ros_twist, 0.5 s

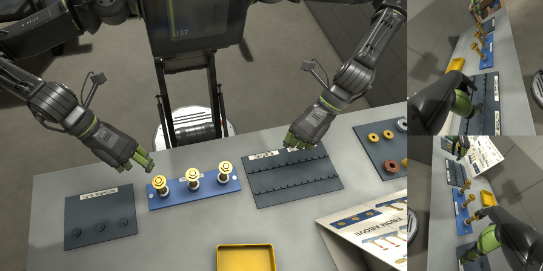R 395 -246 171, 0 0 -100, 62 79 0, 96, tips 15 -12 123, 24 105 124, 6 104 125, -10 40 66, -21 39 59. L 420 203 123, 0 0 -100, -50 87 0, 19, tips 15 -23 124, 15 -71 125, 6 -43 74, -10 -40 65, -21 -39 60. Base. Camera 693 -129 786, -46 12 -88, 23 97 1

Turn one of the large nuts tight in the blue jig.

right_twist: {linear: {x: 0.074, y: 0.070, z: 0.005}, angular: {x: 0.00, y: -0.01, z: 1.57}}
right_gripper: {position: 0.058}
right_thumb: {thumb_x: 0.000, thumb_y: 0.035, thumb_z: 0.001}
right_index: {index_x: 0.000, index_y: -0.053, index_z: 0.000}
right_middle: {middle_x: 0.000, middle_y: -0.040, middle_z: 0.000}
right_ring: {ring_x: 0.000, ring_y: 0.000, ring_z: 0.000}
right_little: {little_x: 0.000, little_y: 0.000, little_z: 0.000}
left_twist: {linear: {x: 0.002, y: 0.000, z: -0.001}, angular: {x: 0.00, y: 0.00, z: 0.00}}
left_gripper: {position: 0.019}
left_thumb: {thumb_x: 0.000, thumb_y: 0.000, thumb_z: 0.000}
left_index: {index_x: 0.000, index_y: 0.000, index_z: 0.000}
left_middle: {middle_x: 0.000, middle_y: 0.000, middle_z: 0.000}
left_ring: {ring_x: 0.000, ring_y: 0.000, ring_z: 0.000}
left_little: {little_x: 0.000, little_y: 0.000, little_z: 0.000}
cmd_vel: {linear: {x: 0.000, y: 0.000}, angular: {z: 0.000}}
